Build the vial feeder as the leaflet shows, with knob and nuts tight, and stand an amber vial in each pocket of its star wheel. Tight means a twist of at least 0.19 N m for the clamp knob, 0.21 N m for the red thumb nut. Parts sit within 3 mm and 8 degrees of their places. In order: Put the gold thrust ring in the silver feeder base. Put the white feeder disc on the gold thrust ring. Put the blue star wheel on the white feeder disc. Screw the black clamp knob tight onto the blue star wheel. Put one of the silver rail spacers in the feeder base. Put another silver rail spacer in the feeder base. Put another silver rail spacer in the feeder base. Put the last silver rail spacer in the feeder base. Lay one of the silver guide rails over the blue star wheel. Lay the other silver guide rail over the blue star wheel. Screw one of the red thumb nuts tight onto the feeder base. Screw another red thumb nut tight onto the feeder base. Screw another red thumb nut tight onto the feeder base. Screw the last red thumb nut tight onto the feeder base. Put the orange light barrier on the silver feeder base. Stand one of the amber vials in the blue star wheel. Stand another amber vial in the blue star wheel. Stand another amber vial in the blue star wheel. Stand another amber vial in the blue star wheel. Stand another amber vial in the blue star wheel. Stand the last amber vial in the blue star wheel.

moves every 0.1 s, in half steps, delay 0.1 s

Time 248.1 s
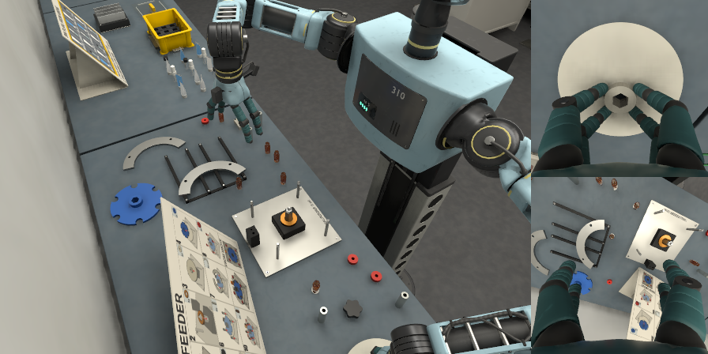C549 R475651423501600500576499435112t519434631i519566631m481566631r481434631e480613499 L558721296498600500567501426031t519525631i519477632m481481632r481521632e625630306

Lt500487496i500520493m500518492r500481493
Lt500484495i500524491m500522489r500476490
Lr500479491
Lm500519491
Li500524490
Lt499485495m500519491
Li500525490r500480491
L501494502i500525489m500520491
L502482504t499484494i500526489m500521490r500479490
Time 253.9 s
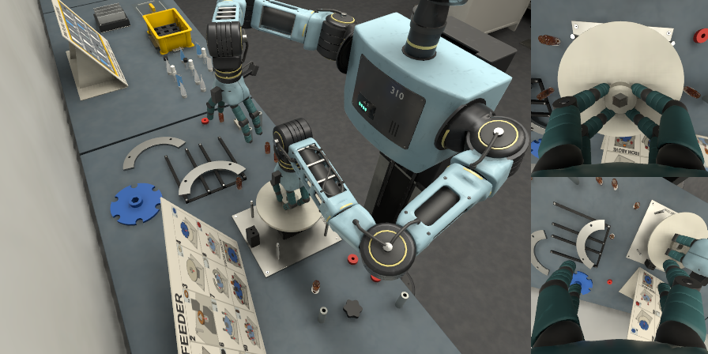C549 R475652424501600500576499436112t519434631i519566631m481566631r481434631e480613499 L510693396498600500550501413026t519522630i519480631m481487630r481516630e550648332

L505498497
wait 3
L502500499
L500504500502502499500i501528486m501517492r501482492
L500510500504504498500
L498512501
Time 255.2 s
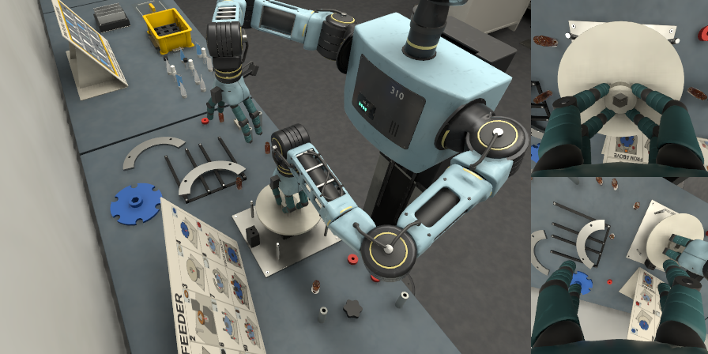C549 R475652424501600500576499436112t519434631i519566631m481566631r481434631e480613499 L510697396499600501549502413026t519522630i519480630m481487630r481516630e551649332

L502514499
L502514499
L503516501
L504516500
L504514500500502500500
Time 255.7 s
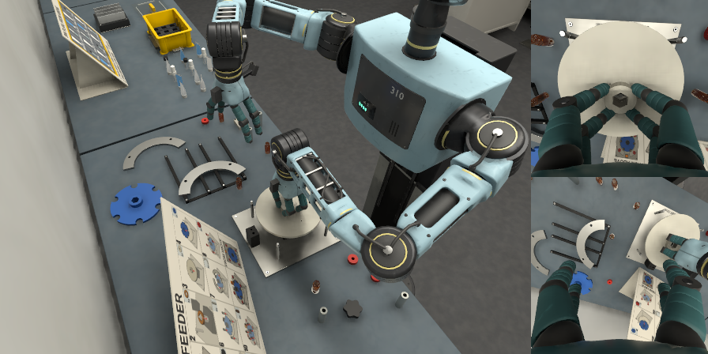C549 R475652424501600500576499436112t519434631i519566631m481566631r481434631e480613499 L510700396499600501549502413026t519522630i519480630m481487630r481516630e552651332

L504514500
L503514501
L503512501
L503512501i501528486m501517493r501482493
L503512501
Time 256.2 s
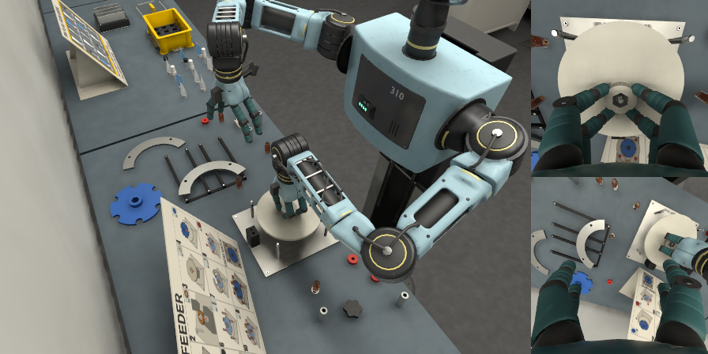C549 R475652424501600500576499436112t519434631i519566631m481566631r481434631e480613499 L510703396499600501548502412026t519523630i519480630m481487630r481516630e552652332

L503512501
L503512501
L503512501
L502514499
L502514499
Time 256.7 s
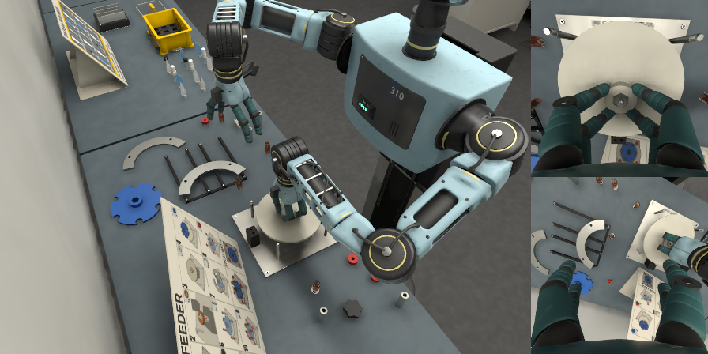C549 R475652424501600500576499436112t519434631i519566631m481566631r481434631e480613499 L510706396499600501548502412026t519523630i519480630m481487630r481516630e553653333

L502514499
L503512501
L503510501
L503508501
L503506501i501528486m501516493r501481493
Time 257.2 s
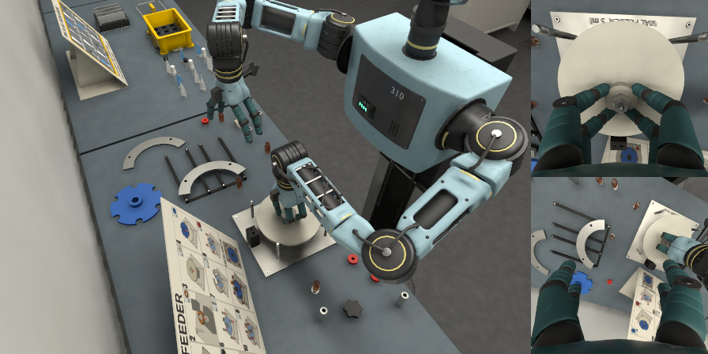C549 R475652424501600500576499435112t519434631i519566631m481566631r481434631e480613499 L510709396499600501548502412026t519523630i519480630m481487630r481516630e553654333

L502506499i501528486m501516493r501481493
L502506499i501528486m501516493r501482492
L502510499
L502496499
hold
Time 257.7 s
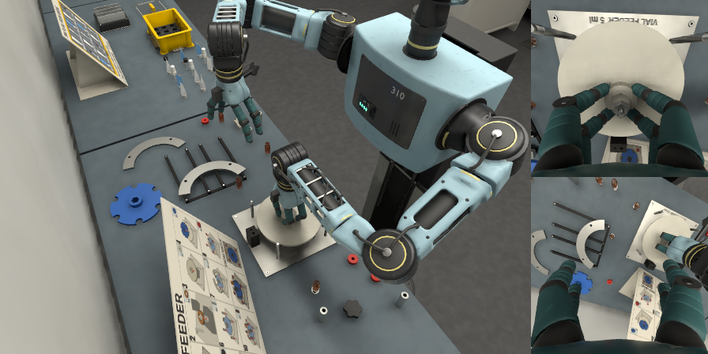C549 R475651424501600500576499436112t519434631i519566631m481566631r481434631e480613499 L510710396499600501548502412026t519523630i519480630m481487630r481516630e553654333

Li501528486m501516493r501482493
hold
hold
L503498501i501528486m501516493r501482493
Lt500491498i501515495m501508497r501491497
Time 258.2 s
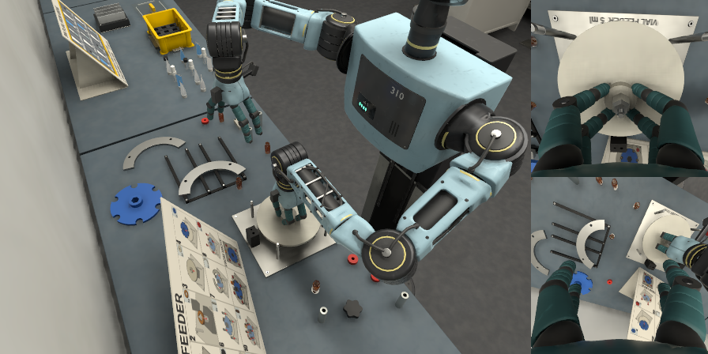C549 R475652424501600500576499436112t519434631i519566631m481566631r481434631e480613499 L510710396499600501548502412026t519523630i519480630m481487630r481516630e554654333

L500500500t500500501i500499500m500500499r500500499
Lt500502500i500498500m500498500r500502500
Lt500504500i500496500m500496500r500504500
L503500501t499510499i500490500m500483500r500514500
Lt499518500i500482500m500472500r500523500
